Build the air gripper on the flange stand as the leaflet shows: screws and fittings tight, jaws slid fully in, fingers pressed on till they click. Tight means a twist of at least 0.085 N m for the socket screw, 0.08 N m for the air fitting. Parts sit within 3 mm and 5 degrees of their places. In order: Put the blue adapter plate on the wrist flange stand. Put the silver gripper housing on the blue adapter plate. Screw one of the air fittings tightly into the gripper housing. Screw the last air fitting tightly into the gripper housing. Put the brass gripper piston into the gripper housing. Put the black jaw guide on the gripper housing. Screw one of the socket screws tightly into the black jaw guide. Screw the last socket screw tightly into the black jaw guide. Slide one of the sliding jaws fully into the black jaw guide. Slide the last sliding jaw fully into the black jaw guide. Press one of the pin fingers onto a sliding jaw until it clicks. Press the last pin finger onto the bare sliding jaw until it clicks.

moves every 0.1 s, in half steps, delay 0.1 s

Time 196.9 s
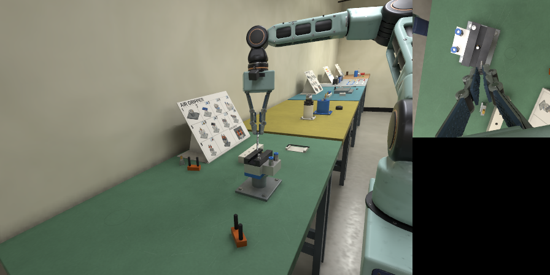C517 R536556428496599488400498509009e621487401

R500502500
R500498502
R500496502
hold
hold
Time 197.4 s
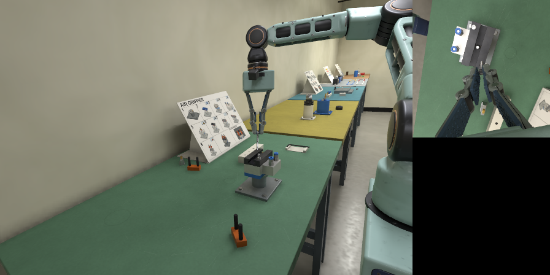C517 R536555428497599487400498509009e620487401

R500502500
R500506498
R500508498
R500506500
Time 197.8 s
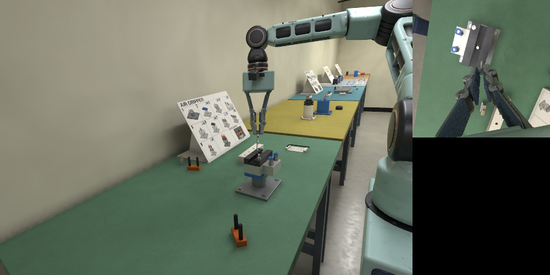C517 R536556428497599488400498509009e620487401

hold
hold
R500502500
R500498500
R500496500
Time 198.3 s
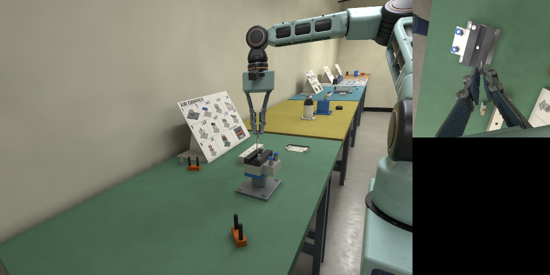C517 R536556428497599487400498509009e620487401

hold
R500500500
R500502500
R500506500
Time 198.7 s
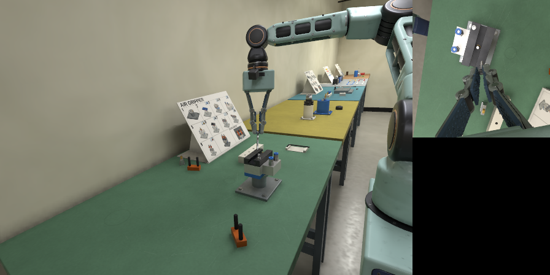C517 R536555428497599487400498509009e620487401

R500508500
Re501510506
hold
hold
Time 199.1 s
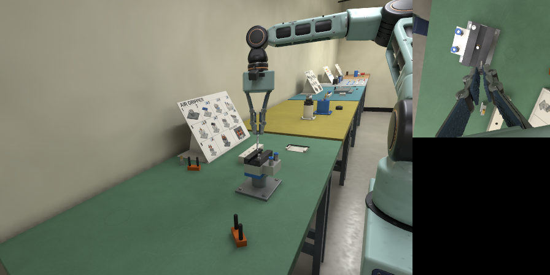C517 R536556428497599488400498509009e621488402

hold
R502500500
R502496500
R500494500
hold
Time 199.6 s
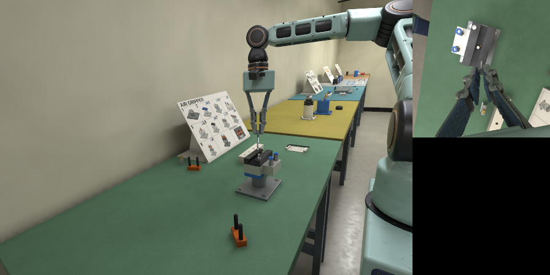C517 R536555428497599487400498509009e621488402

R498500500
R500504500
R500506500
R500506500
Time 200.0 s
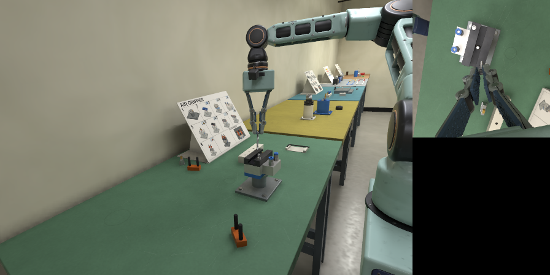C517 R536556428497599487400498509009e621488402

R500504500
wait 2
R500500500
R500496498
R500494498
hold
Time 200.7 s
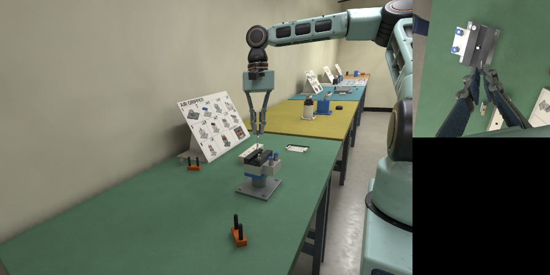C517 R536555427497599487400498509009e621488402

R502502500498502500500
R502504500
R500506500500500500500
R498506500
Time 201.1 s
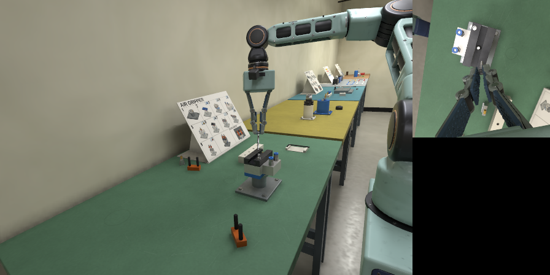C517 R536556427497599487400498510009e621488402

hold
hold
R500504500
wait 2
R500500500
R500496502
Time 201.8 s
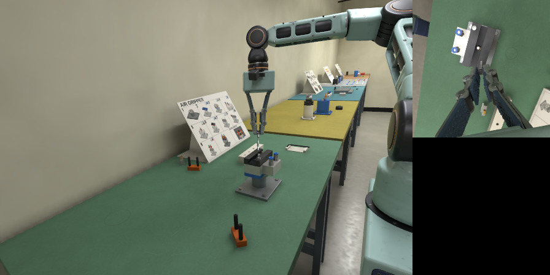C517 R536556427497599487400498509009e621488402

R498494502
R496496501
hold
R500502502
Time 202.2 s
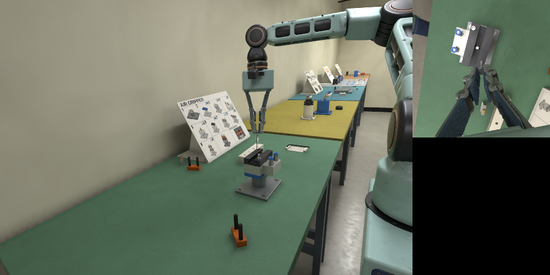C517 R536555428497599487400498509009e620487402

R500504500
R500508498
hold
hold
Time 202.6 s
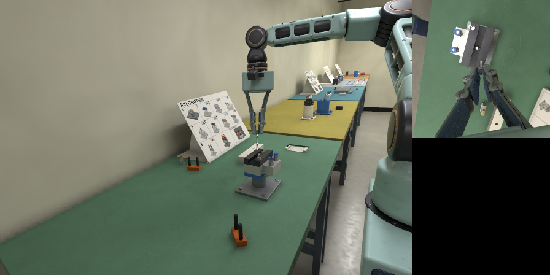C517 R535556428497599487400498509009e620488402

hold
R500498500
R502494502
R504496503
R504500503
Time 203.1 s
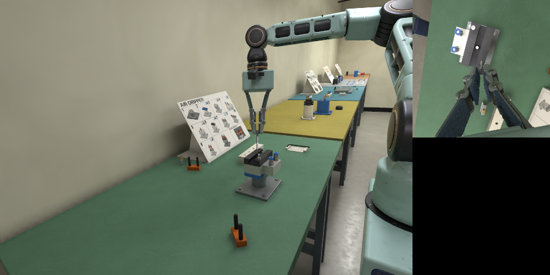C517 R536555428497599487400498509009e620487402

hold
R500502502
R500504500
R498506500
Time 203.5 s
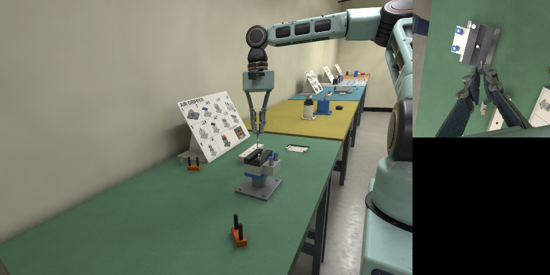C517 R536556428497599487400498509009e620487402

hold
hold
R500504500
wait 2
R500500500
R500496500
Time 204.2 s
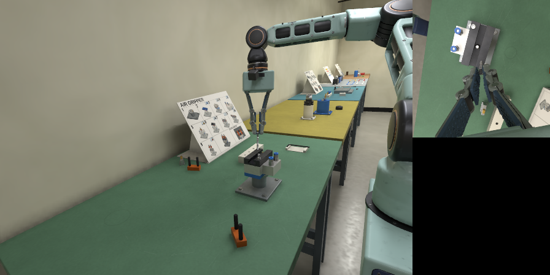C517 R536556428497599487400498509009e620488402

R500494498
R501496494
R499500494
R498502498
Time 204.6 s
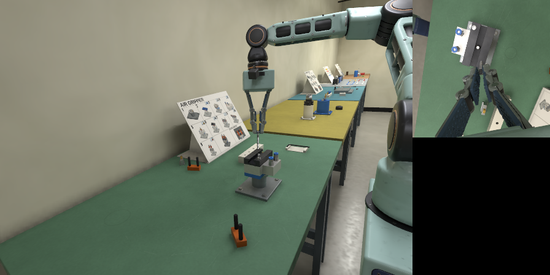C517 R536555428497599487400498509009e620487401

R498506500
R500508500
hold
hold
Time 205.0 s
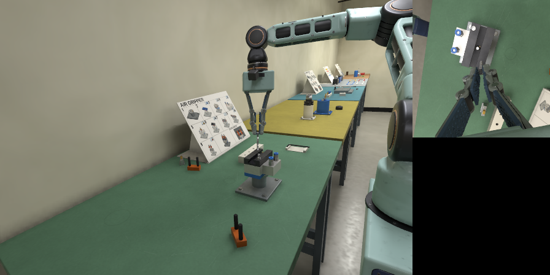C517 R536556427497599487400498509009e620487401

hold
R500494500502500498500
R500488500504500499500
R500488500509500498500
R502492502513500496500
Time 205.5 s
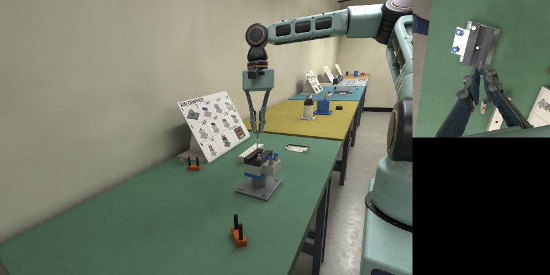C517 R536554427497599490400498509009e620486401

R500496502515500495500
R498498502513500496500
R500498502509500498500
hold
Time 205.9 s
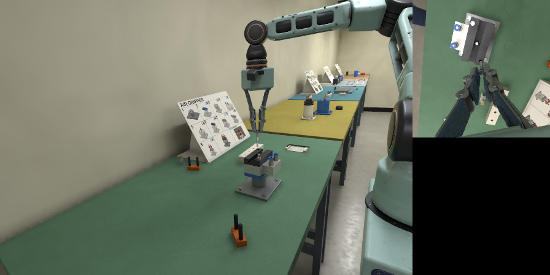C517 R536553428501600500400501509009e619482398

R500500500
hold
hold
R500506498
R500510498
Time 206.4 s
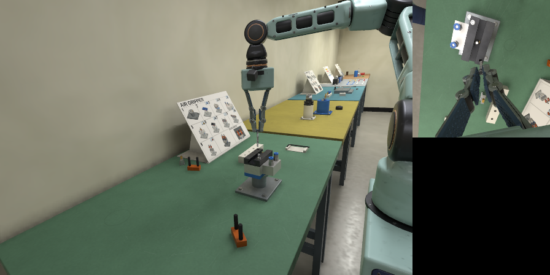C517 R536553428501600500400501509009e619481397

R502510500
R502508500
R500508498
R500508498
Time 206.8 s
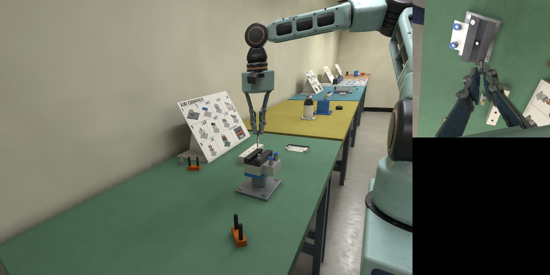C517 R536555428501600500400501509009e620482397

hold
hold
hold
R500514500e503510507
R498530500e502514511
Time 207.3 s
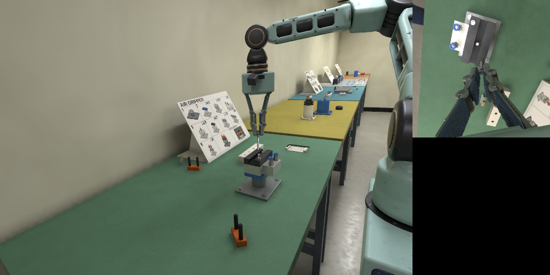C517 R536556427501600500400501509009e620482398

R498536500e502514511
R500536500
R500536500
R498532500
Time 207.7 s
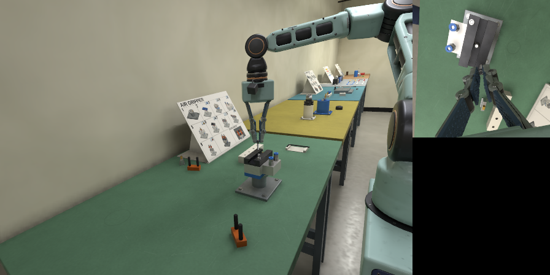C517 R536564427501600500400501509009e620485400

R498520498
hold
hold
R500500500500546500500
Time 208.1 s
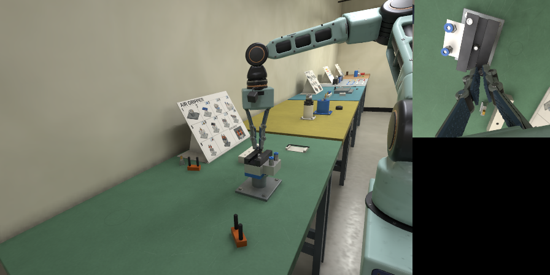C517 R536568427501600500400501509009e620486401

R500500500500594500500e487460475
R500500500500610500500
R500500500500610500500e476452467
R500500500500610498500
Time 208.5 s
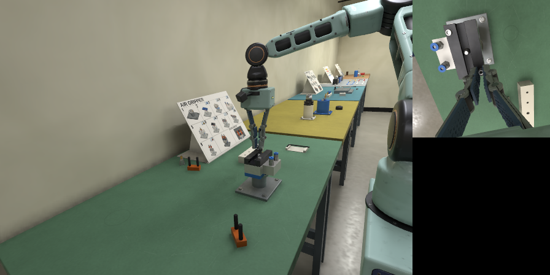C517 R536568428501600499420501560009e617479396

R500500500500610498500e470454464
R500500500500612498500
R500500498500610498500e465458462
R500500498502612498500
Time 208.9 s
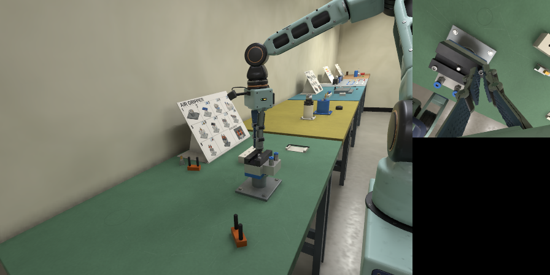C517 R538568427500600499492501600009e611469389

R500500498502612498500e462464464
R500500498500612498500
R498500500500608500500
R498502500500610500500
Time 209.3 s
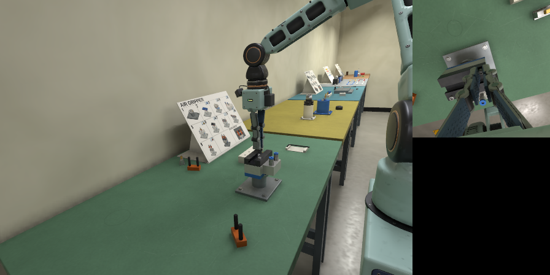C517 R538568426500600499570501572009e602461381

R498502500500610500500e466482475
R498502500500612498500
R498502500500612498500
R498502500502610500500e473488480
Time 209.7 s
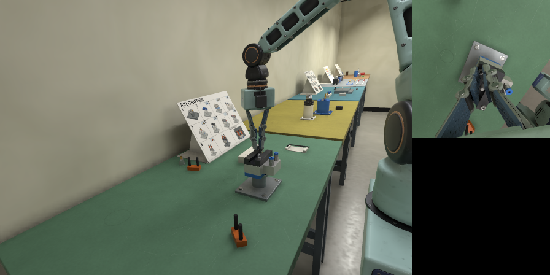C517 R538568425500600499600500495009e594457375

R498502500502610500500
R498500500500612500500
R498500502500612500500e480494488
R498500502500610500500
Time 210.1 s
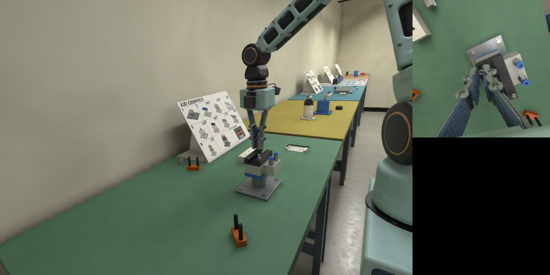C517 R536568425499600500563500422009e588454370

R500500502500610500500
R500500502500612500500
R502502502500602498500e487498491
R502502502500562498500
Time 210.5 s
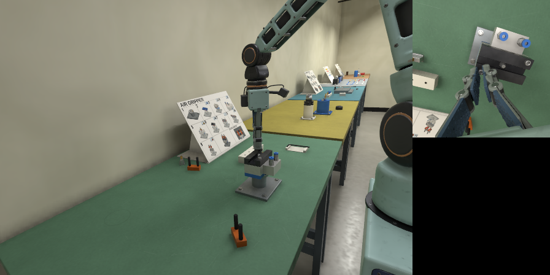C517 R535568425499600500483500401009e584453368

R500500500500524500514
R500500500500504500509
hold
hold
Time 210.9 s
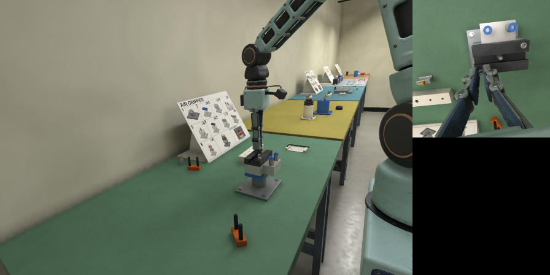C517 R535568426500600500455500411015e583453367

hold
hold
R502502500500452500500
R502502500500406500500
R500500500500390502500e520504512
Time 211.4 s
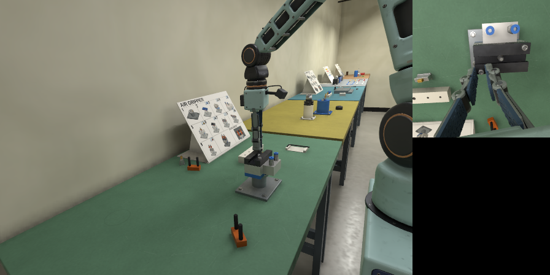C517 R535569425500600500469500405018e583453368

R500500500500388502500
R502500500500390500500e522506512
R500500498500388500500
R500500498500390500500e526506515
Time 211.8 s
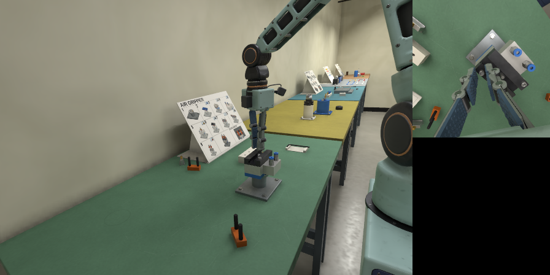C517 R536569425499600500550500414018e587454370

R500500498500388500500
R500500500500390500500
R500500500500390500500e532514523
R500500500498390500500
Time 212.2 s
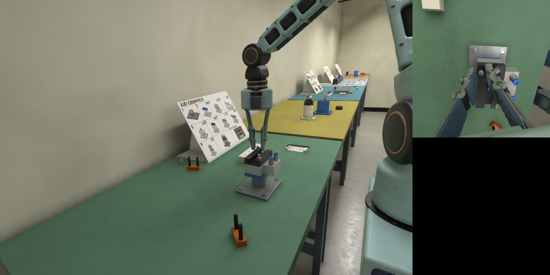C517 R537568425499600500598500480018e592456373

R502500502498388502500
R500500500500388502500e537522530
R500498500500390500500
R500500500500390500500e538532534
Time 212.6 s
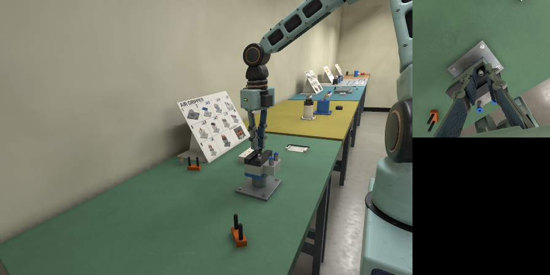C517 R538568426499600499579501561018e601460379

R498500500500390500500
R500500500500390500500e538538536
R498500500500390500500
R500502500500388500500e535544539
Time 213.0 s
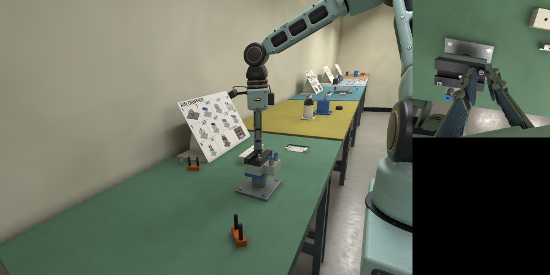C517 R537568427501600499508501600018e609467387

R500502500500390500500
R500502500500390500500e530548536
R500502500500390500500
R500502500500390500500e522550533
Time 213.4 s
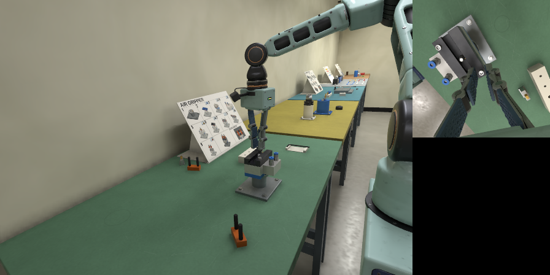C517 R536568427501600500430501572018e616477395

R500500500500396500500
R502500500500436500500
R500500500500478500482
hold
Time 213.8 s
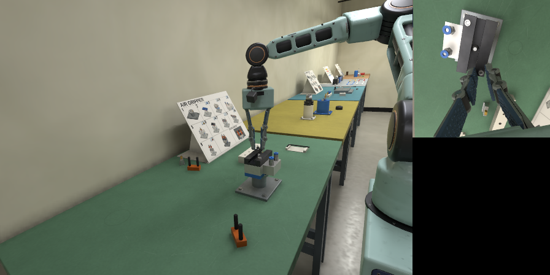C517 R536568427501600500401501513018e620486401

hold
hold
hold
hold
